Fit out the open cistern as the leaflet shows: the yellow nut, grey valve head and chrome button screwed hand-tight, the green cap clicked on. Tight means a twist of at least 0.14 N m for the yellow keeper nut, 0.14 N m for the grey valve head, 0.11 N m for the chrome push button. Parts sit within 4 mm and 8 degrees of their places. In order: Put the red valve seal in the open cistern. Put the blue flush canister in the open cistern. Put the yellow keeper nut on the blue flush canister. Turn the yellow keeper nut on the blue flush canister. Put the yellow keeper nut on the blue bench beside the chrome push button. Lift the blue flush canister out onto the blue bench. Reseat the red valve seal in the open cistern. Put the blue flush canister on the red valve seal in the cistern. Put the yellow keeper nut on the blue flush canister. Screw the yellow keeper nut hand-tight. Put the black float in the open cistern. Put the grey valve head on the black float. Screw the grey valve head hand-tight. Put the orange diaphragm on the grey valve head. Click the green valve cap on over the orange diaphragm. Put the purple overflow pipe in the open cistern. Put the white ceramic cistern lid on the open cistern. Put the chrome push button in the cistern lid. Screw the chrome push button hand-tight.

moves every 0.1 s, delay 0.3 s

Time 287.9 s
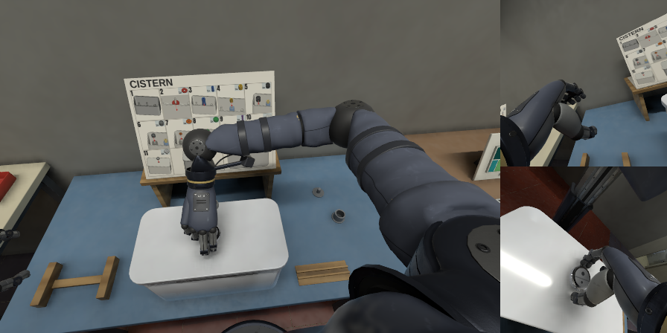C550 R471634312491599497530500404062t515508624i524585626m507586625r490540566l478539559e541573342 L381614290504578563536557426065t515493624i521414625m504414625r488413622l472410609e380576163 E474549

R499500501501443500500e457478493
R499500501502449500500
R500500501501459500500e476486494
R501500500501476499500
hold
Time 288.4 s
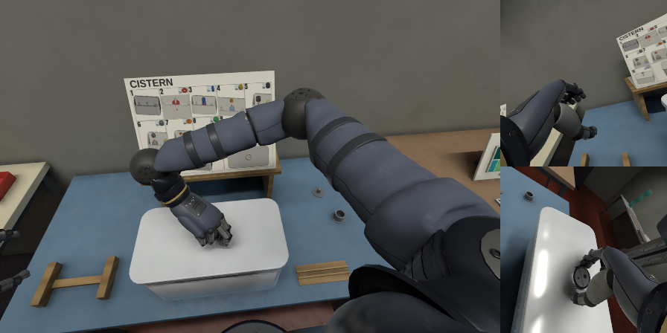C550 R471634312497600491597500477062t515508624i524585626m507586625r490540567l479539560e518565339 L381614290504578563536557426065t515493624i521414625m504414625r488413622l472410609e380576164 E474549

hold
R500500501500500500500
R500500500
hold
hold
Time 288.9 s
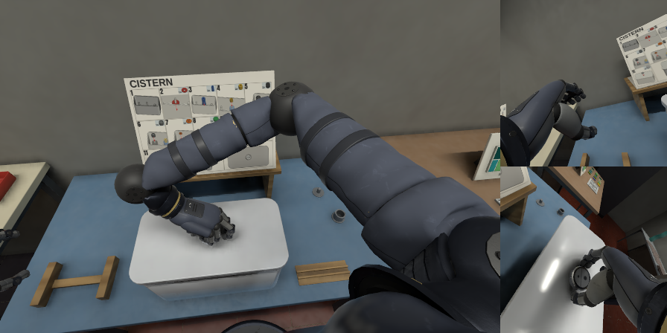C550 R471634312500600491600500498062t515508624i524585626m507586625r490540567l479539560e514563338 L381613290504578563536557426065t515493624i521414625m504414625r488413622l472410609e380576163 E474549

hold
R500500500500502500500t500509500i500492500m500492500
R500500500500503500500t500512500i500489500m500488500
R500500500500503500500t500511500i500489500m500489500
R501500500500504500500t500504500i499499500m500499500r500500499l500500499
R500500500500507501500t501511499i499497499m500497499r500500497l500500498
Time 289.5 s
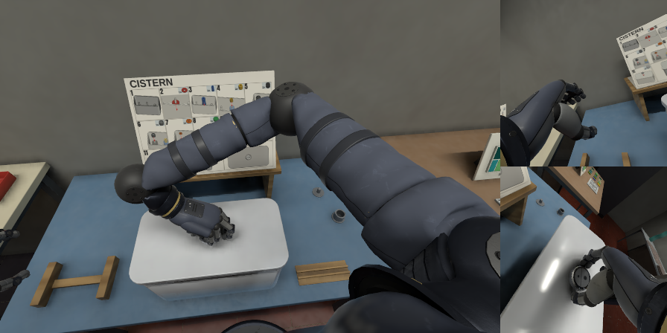C550 R471634312500600491600500496053t515513624i524580626m507581625r490540567l479539560e515563338 L381613290504578563536557426065t515493624i521414625m504414625r488413622l472410609e380576164 E474549

R500500500500513500500t502519496i499493498m499494497l501500497
R501500500500529500500t502519496i499492498m499493497r500500497
R501500500500545500500t502521496i499488499m500490498r500500497l501501497e526508507
R502500500500553500500i499488498m500489498r500500497
R502500499500555500500r500500497l500500498e540506508
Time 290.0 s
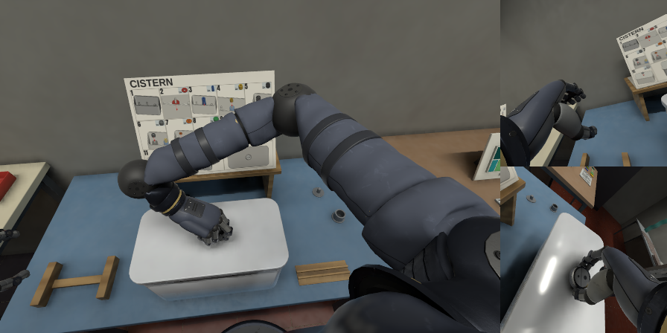C550 R471634312498600491598500479045t515517624i524578625m506577625r490540564l479539557e518565339 L381613290504578563536557426065t515493624i521414625m504414625r488413622l472410609e380576164 E474549

R501500499500555501500i499489498r500500497l500500498
R501500499500554501500e549502505
R501500500500554501500m500491498r500501497l500501498
R500500500500554500500
R500500499500554500500e546496497
